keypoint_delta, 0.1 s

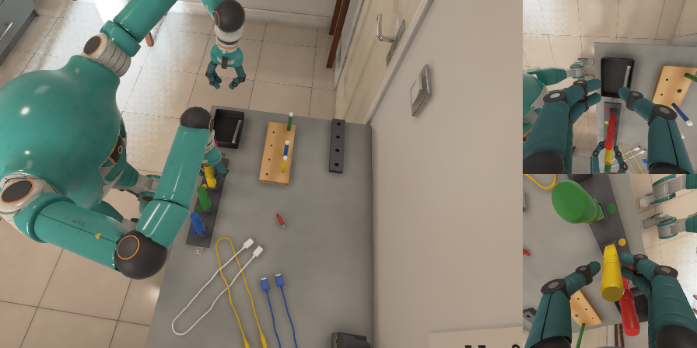R -134 833 442, 0 100 0, -90 0 44, 27, tips 0 -22 145, 12 22 146, -12 22 147. L -98 754 705, -13 99 2, 98 13 -15, 24, tips 0 21 145, 12 -20 146, -12 -20 147. Base. Camera 948, 1 89 47, 100 -2 0

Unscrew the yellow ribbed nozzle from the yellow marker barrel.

R499500500489500479512500520t500498501i500501500m500501500 L500500500t500500500i500501500m500500500 B500500500
